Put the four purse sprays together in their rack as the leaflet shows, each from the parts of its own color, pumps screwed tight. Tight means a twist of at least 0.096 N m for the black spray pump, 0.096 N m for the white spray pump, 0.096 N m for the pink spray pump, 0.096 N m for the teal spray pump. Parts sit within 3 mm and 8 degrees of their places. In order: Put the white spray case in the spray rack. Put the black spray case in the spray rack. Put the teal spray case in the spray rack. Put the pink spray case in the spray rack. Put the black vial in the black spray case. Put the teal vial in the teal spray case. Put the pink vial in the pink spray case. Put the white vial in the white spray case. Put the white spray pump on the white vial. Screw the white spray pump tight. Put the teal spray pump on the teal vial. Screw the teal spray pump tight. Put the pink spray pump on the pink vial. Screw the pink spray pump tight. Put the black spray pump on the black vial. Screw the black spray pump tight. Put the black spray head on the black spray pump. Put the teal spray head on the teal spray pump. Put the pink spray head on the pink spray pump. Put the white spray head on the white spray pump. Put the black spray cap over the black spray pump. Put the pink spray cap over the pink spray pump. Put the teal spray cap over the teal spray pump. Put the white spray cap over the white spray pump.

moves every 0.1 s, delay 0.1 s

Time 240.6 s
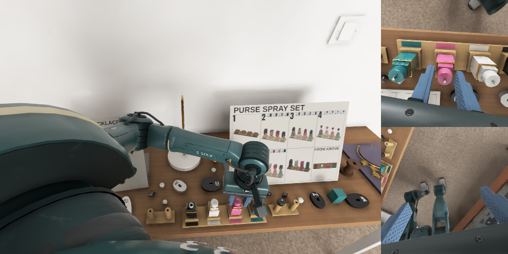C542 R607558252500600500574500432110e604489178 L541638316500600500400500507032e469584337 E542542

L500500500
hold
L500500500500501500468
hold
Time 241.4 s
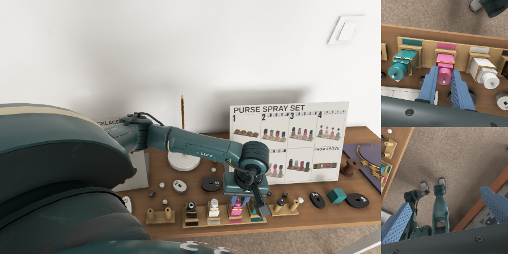C542 R607558252500600500574500432110e604489178 L541638316500600500400500508021e469584337 E542542

L500500500499543500500
L500501500499552500500e504485508
L501501500500554500500
L501501500500554500500
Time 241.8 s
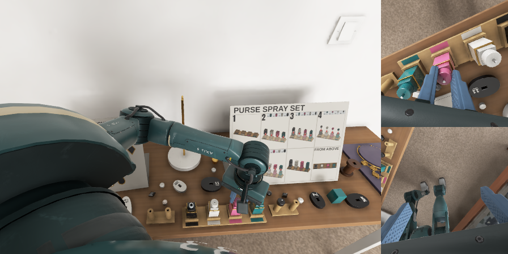C542 R607558252500600500574500432110e604489178 L541638316500600500430500571021e470579340 E542542

L500501500499554500500
L500501500499554499500
L500501500499555499500
L501501500500554500500
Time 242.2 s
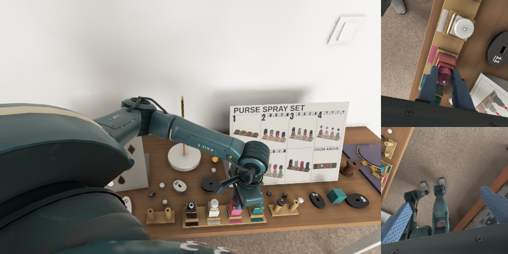C542 R607558252500600500574500432110e604489178 L541638316500600500505500600021e471574342 E542542

L501501500500553500500
L501501499499553500500
L500501499499554499500
L500501499499555499500
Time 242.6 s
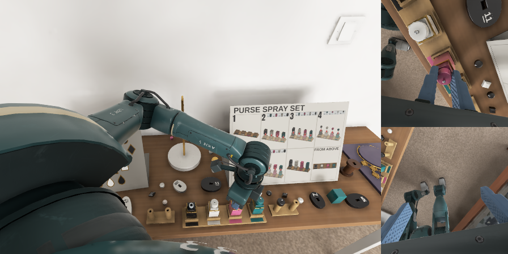C542 R607558252500600500574500432110e604489178 L541638316499600500569500573021e473571344 E542542

L500501500499554500500
L500501500499554500500
L500501499500553500500
L500501499500554500500
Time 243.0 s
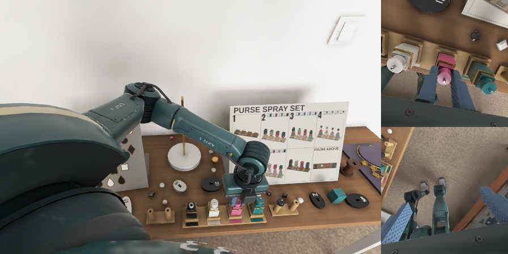C542 R607558252500600500574500432110e604489178 L541638316500600500600500490021e474566345 E542542

L500501499499555500500
L500500500499554501500
L501500501500551500500
L501500501500533500500
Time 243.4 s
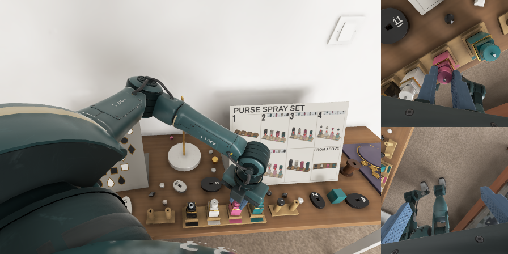C542 R607558252500600500574500432110e604489178 L541638316500600500569500428022e476563346 E542542

L500500500
hold
hold
L500500500500501500516
